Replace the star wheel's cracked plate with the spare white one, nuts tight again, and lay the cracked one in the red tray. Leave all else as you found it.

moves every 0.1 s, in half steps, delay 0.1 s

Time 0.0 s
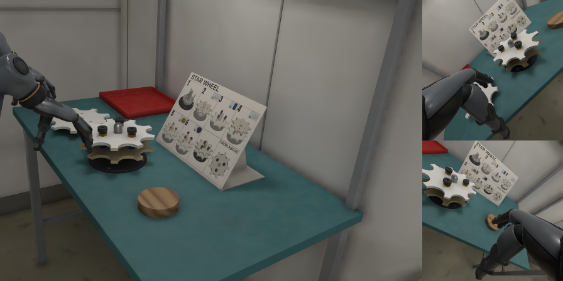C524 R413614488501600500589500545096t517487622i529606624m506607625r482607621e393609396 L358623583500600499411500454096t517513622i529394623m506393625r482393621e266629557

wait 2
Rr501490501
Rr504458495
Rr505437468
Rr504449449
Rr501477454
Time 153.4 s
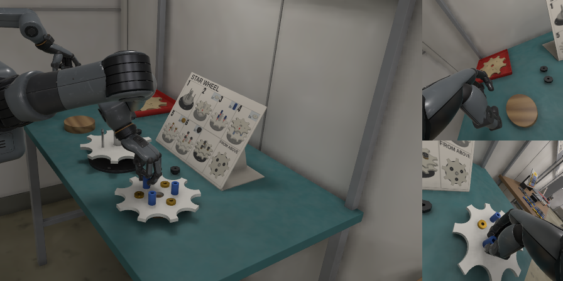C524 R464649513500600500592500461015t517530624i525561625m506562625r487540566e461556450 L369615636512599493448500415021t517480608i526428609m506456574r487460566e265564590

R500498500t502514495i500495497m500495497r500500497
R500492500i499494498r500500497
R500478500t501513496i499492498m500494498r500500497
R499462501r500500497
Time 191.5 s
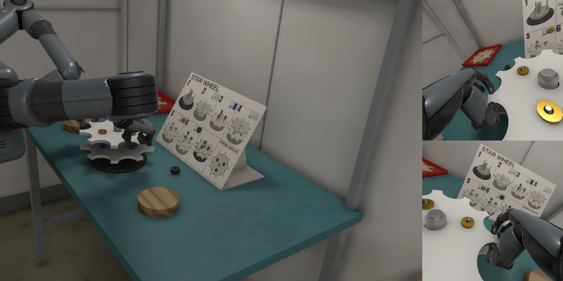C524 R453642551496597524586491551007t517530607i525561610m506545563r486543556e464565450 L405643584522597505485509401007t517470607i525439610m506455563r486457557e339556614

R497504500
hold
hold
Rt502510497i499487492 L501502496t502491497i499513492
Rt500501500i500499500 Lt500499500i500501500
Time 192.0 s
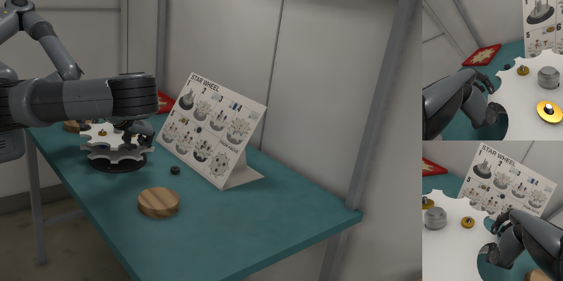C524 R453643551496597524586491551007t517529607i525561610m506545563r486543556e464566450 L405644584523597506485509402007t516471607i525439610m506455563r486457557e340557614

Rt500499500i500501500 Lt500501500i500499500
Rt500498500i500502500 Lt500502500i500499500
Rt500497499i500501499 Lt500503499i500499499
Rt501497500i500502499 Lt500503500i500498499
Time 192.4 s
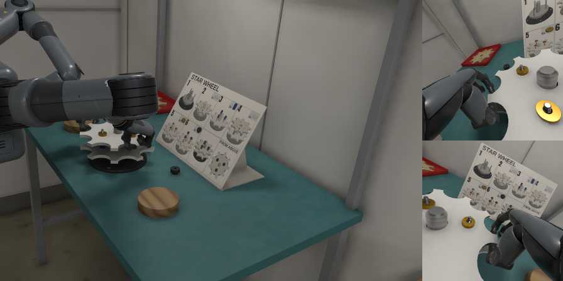C524 R453643551496597524585491551010t516528607i525563611m506545563r486543556e464566450 L405644584523597505485509402009t516472607i525437611m506455563r486457557e340557614

Rt501492502i501510499m500499504r500498504 Lt501509501i501490498m500501504r500501504
Rt501493501i501511499m500500506r500497506 L499500499t501507501i501489498m500500506r500501505
Rt501496500i501506499m500500506r500498508 Lt501503500i501493499m500499507r500501505
Rm500500506 Li500499500m500500506r500501505
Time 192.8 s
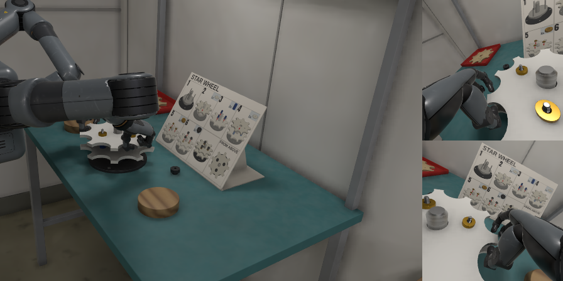C524 R453643551496597524585491551018t517522608i526569610m506544565r487542558e464566450 L405644583523597505484509402018t516478608i526431609m506456565r487458559e340557614

Rm500500505r500500504 Lm500500505r500501505
Ri500499500m500499504 Lm500501504
Rr500500502 L500498500
R501498499
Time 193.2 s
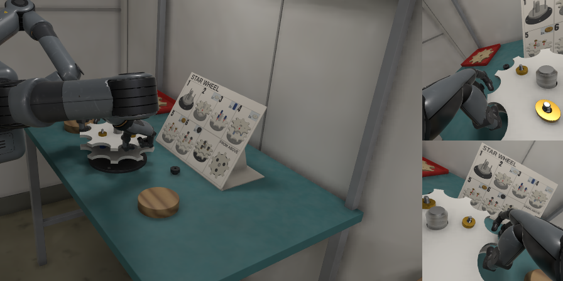C524 R453643551496597524585491552022t517520608i526573609m506544573r487540565e464566450 L405644583523597505484509402021t517479607i526427609m506456573r487459566e340557614

R500496500m500500501 L500496500
R500494500 L500496500
R500482500 L500488500
R500458500 L500474500
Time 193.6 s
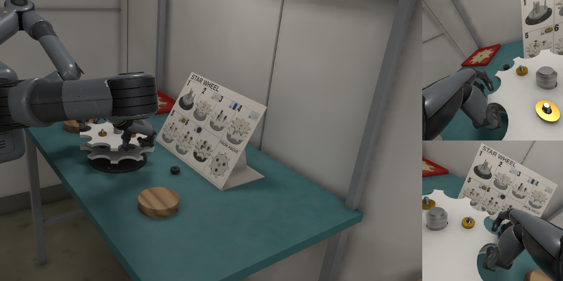C524 R453643551496597524585491551021t517520608i526572609m506543575r487540567e464565450 L405643583523597505484509402021t517479607i526427609m506456575r487459566e340557614

R499444499 L500464500
R499440499e486474483 L499464499
R500454500 L499474499
R499478501 L500488500
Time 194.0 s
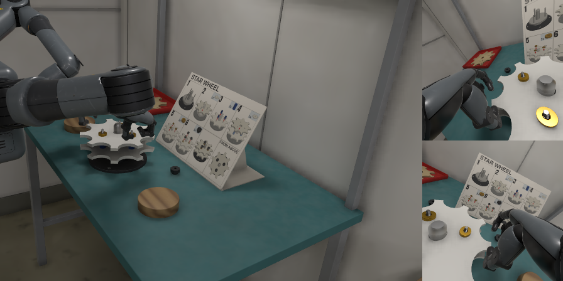C524 R453632551496597524585491551021t517520608i526572609m506544575r487540567e462561446 L405637583523597505484509402021t517479607i526428609m506456575r487459566e336554614

hold
hold
hold
R500500500t500500501i500501502m500500501
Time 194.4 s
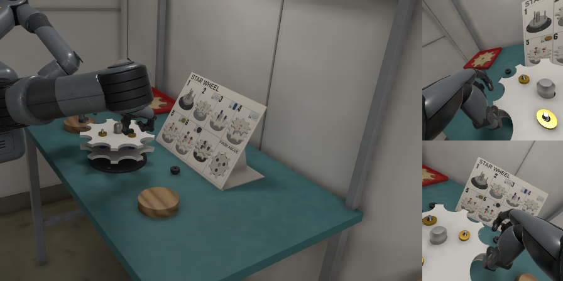C524 R452629551496597524585491551021t517520608i526572609m506544575r487540567e461560446 L405635583523597505484509402021t517479607i526428609m506456575r487459566e336553614

Rt500495507i500508510m500501511
Rt499484514i501520515m500515534
Rt499473513i502527512m500538545
Rt500474507i502521505m500558535
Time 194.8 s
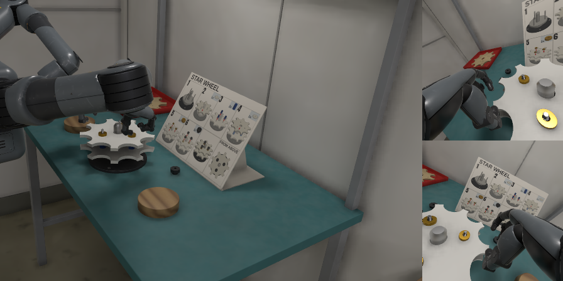C524 R452629551496597524585491551027t517517612i527578616m506543582r487540567e461560446 L405635583523597505484509402021t517479607i526428609m506456575r487459566e336553614

Rm500544515
Rt501493499i500505499m500526502
Rt500497499m500511499
hold
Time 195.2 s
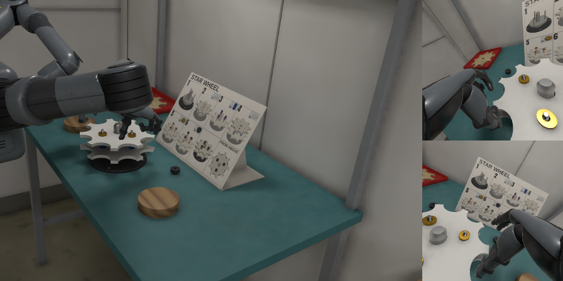C524 R453629551496597524585491551095t517489622i529603625m506599625r487540567e461560446 L405635583523597505484509402021t517479607i526428609m506456575r487459566e336553614

R504498501500498500500t500505502i499493501m500492500 L496494507500502500500
R510492501499496499500t500511502i499487501m500488500 L487484518499504501500
R521494502496490499500i499485501m500488500 L471472539500508503500
R534504506492484497500t500511500i499488500m500488500 L457462562499514504500
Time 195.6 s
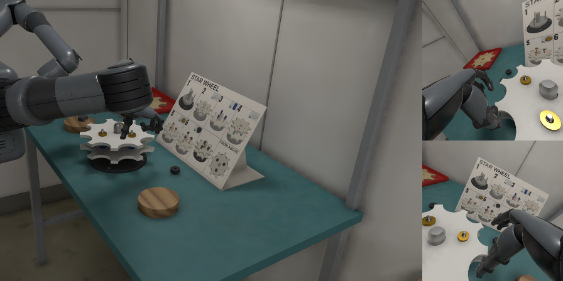C524 R454629551496597523584491553090t517491623i528598625m506598625r487540567e461560445 L404634585522597505483509402021t517479607i526428609m506456575r487459566e331552614

R548516509489478497500t500507500i499488500m500488500 L447456580496516504500
R559526509486472497500i499489500m500488500 L441454589496518504500
R566536508484470496500t500505499i499489500m500488500 L437452593499520504500
R568540509486470494500t500509500i500495500m500495500 L437452593499520504500
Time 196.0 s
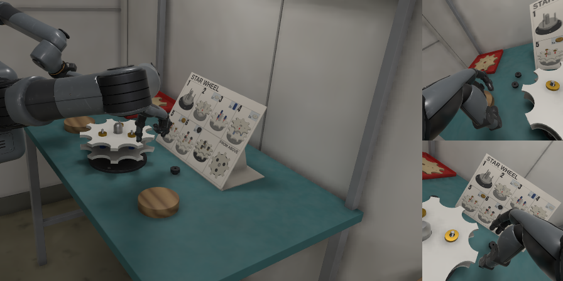C524 R464632553495599514574494566063t517503624i527582625m506583625r487540567e461562444 L393625601520598500471505404021t517479607i526428609m506456575r487459566e297554611

R565544509487470493500t500510500i500496500m500495500 L439452594497520506500
R558546507487474493500t500510500m500498500 L439454594499520507500
R545548506490480493500t500499500m500499500 L440462593500518506500
R532546504494484494500t500508499i500495499m500494499r500500499e508512520 L441476589499518504500e459526462
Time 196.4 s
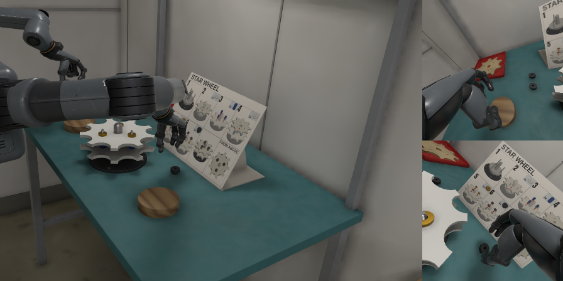C524 R476640554498600504560498580048t517512624i526576625m506576625r487540567e464566449 L380616619516599495459503409021t517479607i526428609m506456575r487459566e271562596

R518538502t500502500i500501500m500499500r500499500 L454498568499514504500
R507526501t500505500i500501500m500501500r500500501 L474520537500508503500
R501516499500500500500r500500501 L490526513
hold
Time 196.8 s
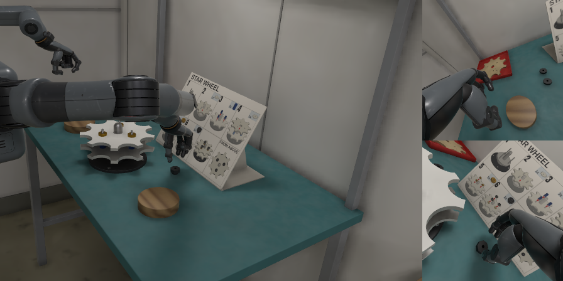C524 R482649555500600500552500585041t517517624i526574625m506574624r487540567e466568452 L369614635512599492448500415021t517479607i526428609m506456575r487459566e265566590

L501502499
R500500500 L500500500
hold
hold
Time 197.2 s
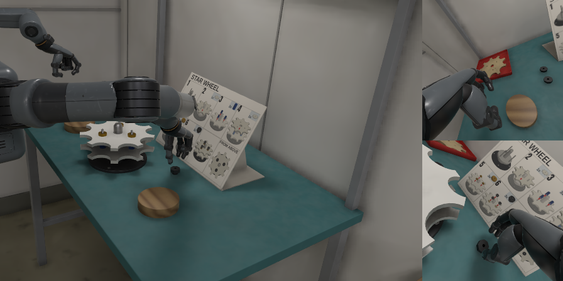C524 R483650555500600500552500585040t517518624i526575625m506575624r487540567e466568452 L369615636512599493448500415021t517479607i526428609m506456575r487459566e265566590

hold
hold
R499514499500502500500
R497528497500506500500
R499534499500506500500
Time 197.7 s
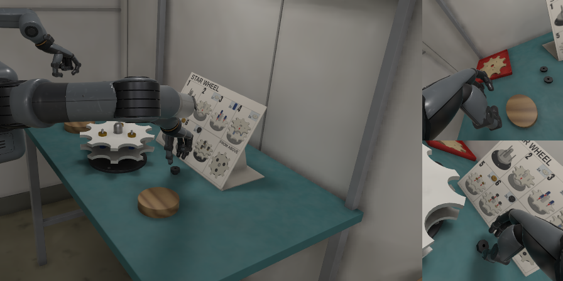C524 R483651555500600500553500585040t517518624i526575625m506575624r487540567e466569453 L369615636512599493448500415021t517479607i526428609m506456575r487459566e265566590

R499534499500504500500
R499532499
R499526499
R500516500
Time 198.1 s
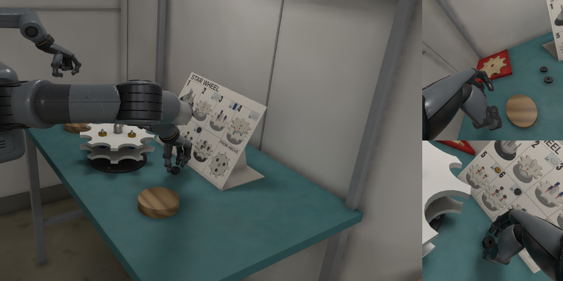C524 R482659555500600500555500583040t517518624i526575625m506575624r487540567e467571455 L369615636512599493448500415021t517479607i526428609m506456575r487459566e265566590

hold
hold
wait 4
R501498499t500507500i499495500m500495500
Rt500512500i499489500m500489500
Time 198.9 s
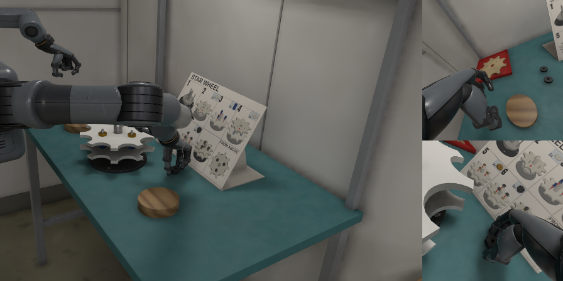C524 R482661555500600500555500583040t517518624i526575625m506575624r487540567e467572455 L369615636512599493448500415021t517479607i526428609m506456575r487459566e265566590

Rt500512500i499488500m500488500
Rt500503499i500499500m500499500r500500499
Rt501513496i500497498m500498498r500500498
Rt502523492i499492497m500493496r500500497
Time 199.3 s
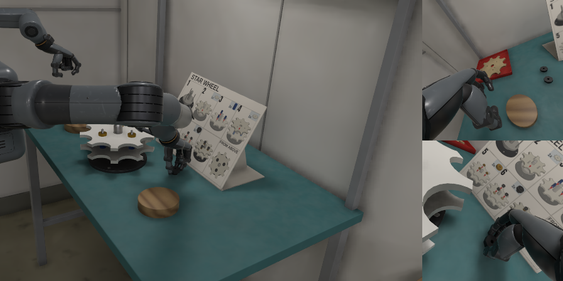C524 R482660554500600500555500583027t517524625i525568625m506568625r487540567e467572455 L369615636512599493448500415021t517479607i526428609m506456575r487459566e265565590

Rt502525491i499488496m500489495r500500497
Rt502522492i499487496r500500497
Rt502523492i499485496m500486495r500500497
R500494500r500500497
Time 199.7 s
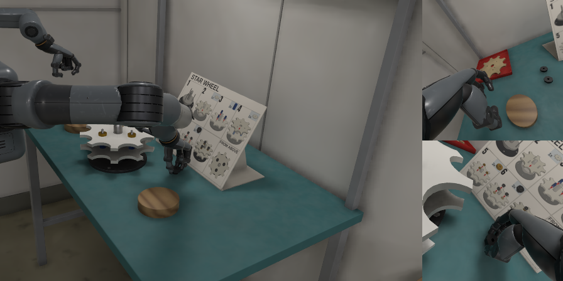C524 R482661554500600500555500583024t517528623i525569624m506569624r487540563e467572455 L369615636512599493448500415021t517479607i526428609m506456575r487459566e265566590

R500478500m500487496r500500497
R500458500
R499428499t503524492i499487496r500501497
R494404503
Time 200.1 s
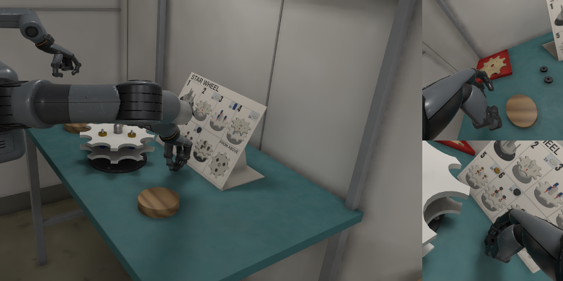C524 R482657554500600500555500583024t516528623i525568624m506569624r487540560e466571454 L369615636512599493448500415021t517479607i526428609m506456575r487459566e265566590

R477388514500494500500
R456388527500486500500r500501499e490464499
R426412545499476501500e497470520
R402440557499468501500e504480541
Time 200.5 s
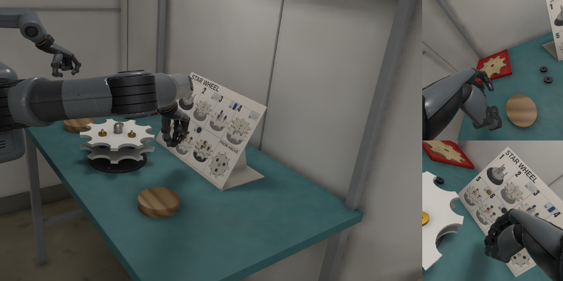C524 R477633557501600500551500586024t516528623i525568624m506569624r487541557e464563450 L369615636512599493448500415021t517479607i526428609m506456575r487459566e265565590

R389464564500466500500
R386472567500464500500
R386478567500464500500
R388480566501464501500e502494579
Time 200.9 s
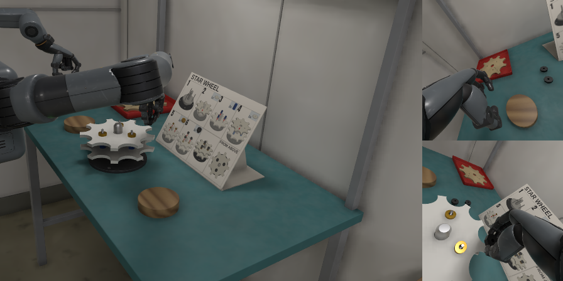C524 R454624570501600499528500596024t516528623i525568624m506569624r487542557e465560462 L369615636512599493448500415021t517479607i526428609m506456575r487459566e265565590

R398494559501468501500e498498578
R415512548500472500500e497504568
R447526529500482500500
R479530513501492501500
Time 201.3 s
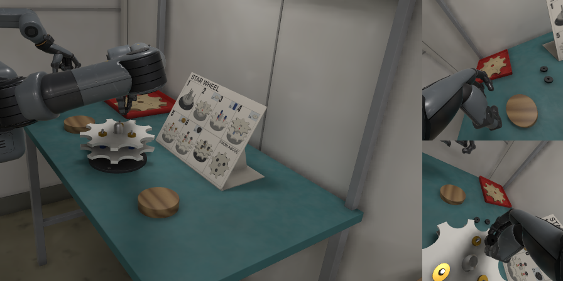C524 R432622583501600499504501600024t516528623i525568624m506569624r487542557e465560478 L369615636512599493448500415021t517479607i526428609m506456575r487459566e265565590

R496520501
hold
hold
R499500501t504524492m500487495r500501499
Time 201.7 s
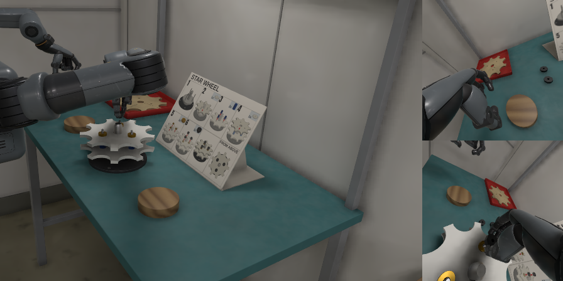C524 R429627585501600500500500600024t516528623i525568624m506569624r487542557e465562481 L369615636512599493448500415021t517479607i526428609m506456575r487459566e265565590

hold
hold
hold
hold
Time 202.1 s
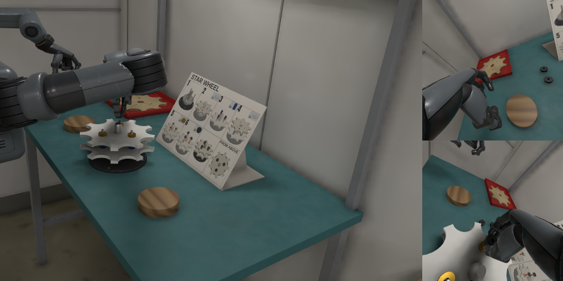C524 R429627585501600500500500600024t517528623i525568624m506568624r486543556e465562481 L369615636512599493448500415021t517479607i526428609m506456575r487459566e265565590

R501508499
R503514500
R501516501
R501516501
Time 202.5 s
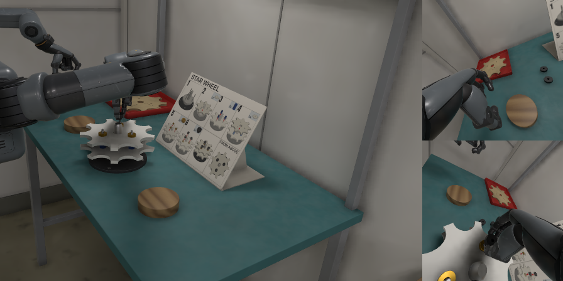C524 R429628585500600500501500600024t517527623i525568624m506568624r486543556e465563481 L369615636512599493448500415021t517479607i526428609m506456575r487459566e265566590

R501516499
R501514499
R500514500500504500500
R500504503500512500500
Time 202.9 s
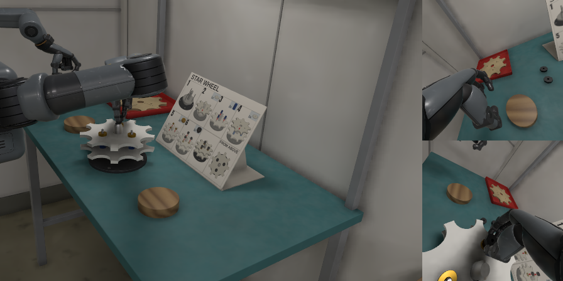C524 R430631585501600500501500600024t518527623i525568624m506568624r486543556e466564482 L369615635512599493448500415021t517479607i526428609m506456575r487459566e265565590

R499504501500538500500
R499504501499568499500
R500504503499590499500
R500502503499604499500
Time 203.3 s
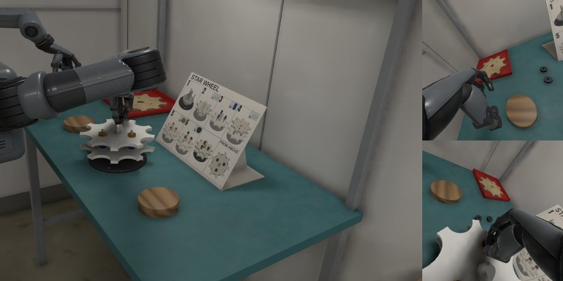C524 R430632585500600500528500596024t517527623i525567624m506568624r486543556e463560486 L369615635512599493448500415021t517479607i526428609m506456575r487459566e265565590

R500502503500612497500
R503502503500614497500e447488597
R503502503500614497500
R503502503500616497500
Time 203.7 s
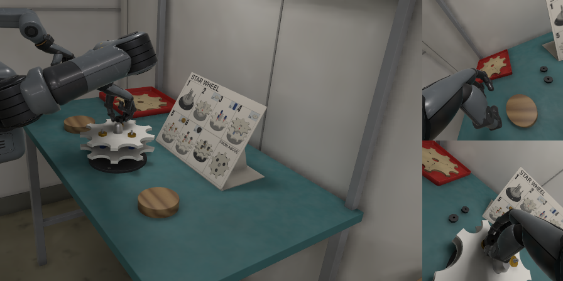C524 R430632585500600500583501555024t517527623i525567624m506568624r486543556e455555503 L369615635512599493448500415021t517479607i526428609m506456575r487459566e265566590

R503502503500616497500e447522577
R503502500499616499500e437504570
R503502500499614499500e430488560
R503502500500616497500e439498549
